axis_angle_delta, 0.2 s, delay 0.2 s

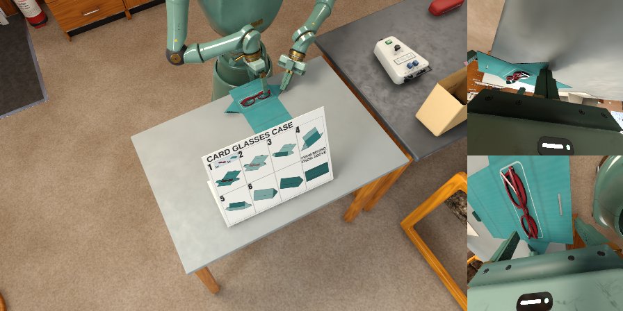R 326 -84 24, 38 0 -93, -93 -1 -38, 110. L 386 3 17, 34 -59 -74, 87 50 0, 0. Base. Camera 1178 -553 1201, -45 17 -88, 45 89 -6

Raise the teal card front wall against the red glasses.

right position: 0.6 0.0 0.3; rotation: 0.35 0.89 -0.30 0.1
left position: 0.0 -0.1 -0.7; rotation: 0.77 0.63 -0.03 0.6; gripper: 0.0
base: 0.0 0.0 0.0
